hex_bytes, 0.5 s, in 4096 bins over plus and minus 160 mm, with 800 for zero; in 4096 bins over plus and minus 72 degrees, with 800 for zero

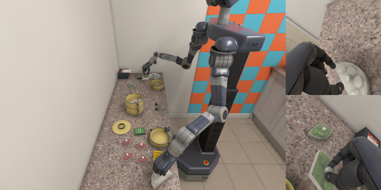R 12 760 1432, 1 100 0, -100 1 -4, 1, tips 15 35 125, 16 58 126, 6 45 63, -10 42 56, -22 42 51. L 70 770 409, 0 100 0, 88 0 48, 19, tips 15 -23 124, 15 -71 125, 6 -43 74, -10 -40 66, -21 -39 60. Base. Camera 872, -2 58 81, 100 3 0

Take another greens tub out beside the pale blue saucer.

6C09668B28018049DAFFF800800800800800800800800800800800800800800800800800800800800800CCF800800800800800800800800800800800800800800800800800800
